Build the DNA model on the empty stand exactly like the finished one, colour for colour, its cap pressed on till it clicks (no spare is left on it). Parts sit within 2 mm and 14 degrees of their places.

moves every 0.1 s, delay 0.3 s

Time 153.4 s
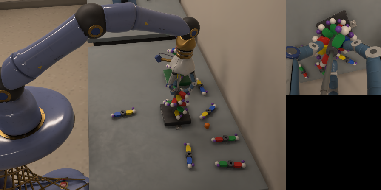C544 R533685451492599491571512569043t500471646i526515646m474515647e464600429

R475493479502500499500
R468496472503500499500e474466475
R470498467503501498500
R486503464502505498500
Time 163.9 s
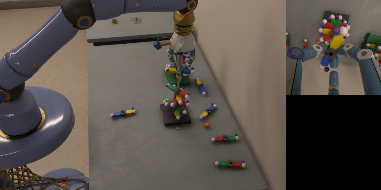C544 R533663452500600491520508598018t500478646i512507645m487509645e458590425

hold
R500501500
hold
hold
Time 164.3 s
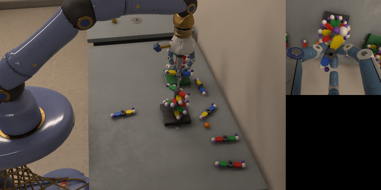C544 R533665452500600491520508598018t500478646i512507645m487509645e459591425

R500500500501501499500
R500502500502501499500
R500502500
R500503500
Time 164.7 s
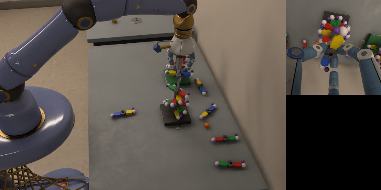C544 R533666452500600491520508598018t500478646i512507645m487509645e459591425

R500504500i496493497m501493499
R500505500t501511495i495492496m502492498
Rt501512495i494491495m504491497
Ri495491496
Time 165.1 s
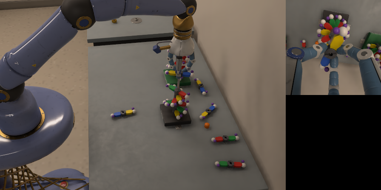C544 R533666452501600493521506598018t500478646i511507645m487509645e458590424

hold
hold
R500503499
R500501499
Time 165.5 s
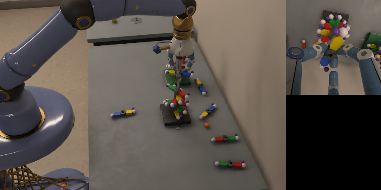C544 R533667452501600493521507598017t500478646i510507644m487508645e458590425

R500500499501500500500
R499500499501500499500
R499500499
R500499500t501511496i498493498m501494498
Rt501509497i499495499m500495499
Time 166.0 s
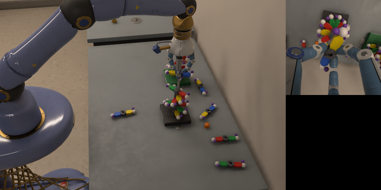C544 R533666452501600493521506598017t500478646i511507644m487508645e458590424

Rt501510496
Rt501512495
R500500500i499494498
hold
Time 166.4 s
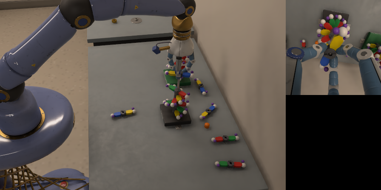C544 R533666452502600494521506598018t500478646i511507645m486508645e458589424

R500501500
R500502500
hold
R500501500t500511495
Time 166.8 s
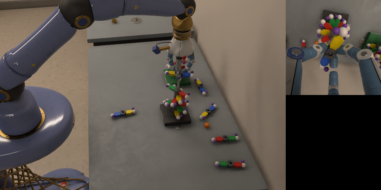C544 R533667452502600494521506598018t500478646i511507645m486509645e458589424

R500501500
R500502500
Rt500510496
hold
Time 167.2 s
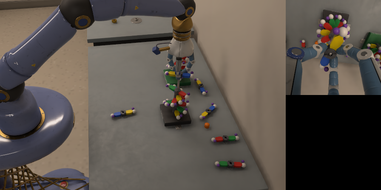C544 R533667452502600494521506598018t500478646i511507645m486509645e458590424

hold
R500503500
R500507500
R500511500
R500513500
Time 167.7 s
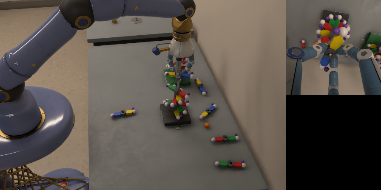C544 R533668452502600494521506598018t500478646i511507645m486509645e458590424

R500515500
R500515500500499500500
R500514500
R500513500
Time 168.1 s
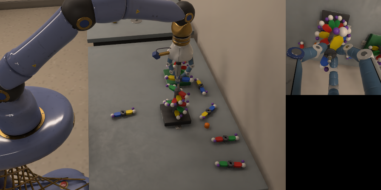C544 R533673452502600494521506598018t500478646i511507645m486509645e459591424

R500511500
R500509499
R500508499
R499507500
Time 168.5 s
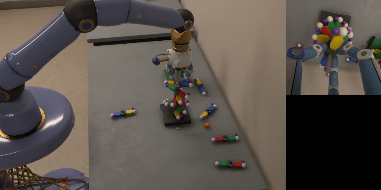C544 R533679452502600494520506598018t500478646i511507645m486509645e460592424

R500505500t500511495m501494498
R500503500501500499500
hold
hold
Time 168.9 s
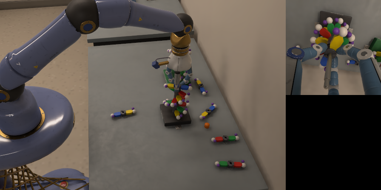C544 R533682452502600494520506598018t500478646i511507645m486509645e461593424

hold
Rt500507498i501496500m500496500
Rt500505498i502498500m499497500
Rt500504499i503499501m498498501
Rt500503499i502499500m499499500
Rt500501500i500499500
Rt500500499i500499500m499500500
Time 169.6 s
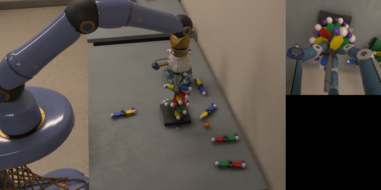C544 R533683452503600495520505598019t500478646i512508645m486509646e460593424

Rt500499500i501500500
Rt500498500i502501500m498501500
Rt500498500i503501500m497501500
Rt500495499i508504500m492504500
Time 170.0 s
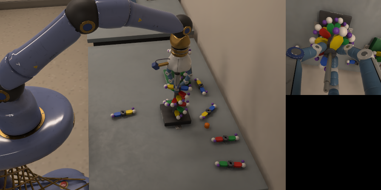C544 R533683452503600495520505598020t500476647i512508645m486510646e460593424

Rt500494500i514507501m488505501
Rt500496500i515507501m487505501
Rt500499500i508504501m494503500
Ri502501501m499501500
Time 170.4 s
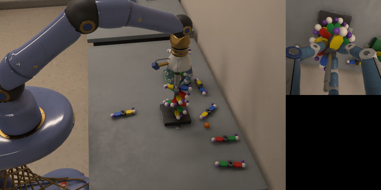C544 R533683452503600495520505598030t500472646i516511645m481512646e460593424

hold
hold
R500494500m501499500
R499488501
R497484503500499501500
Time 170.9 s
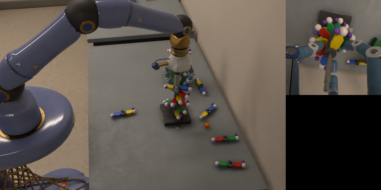C544 R533683452503600495520505598045t500470646i526515647m473515646e460593424

R493483506500498501500
R485487513500497501500
R476493519501495501500
R469497523501492501500e486485500
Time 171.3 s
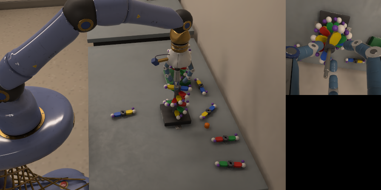C544 R532678453502600495519505598044t500470646i526515647m474515646e459592424

R463499521501490501500t500497500i503501500m497502500
R459505511501490502500t500496500i503502500m496502500
R458512500501489502500
R460518491501490501500
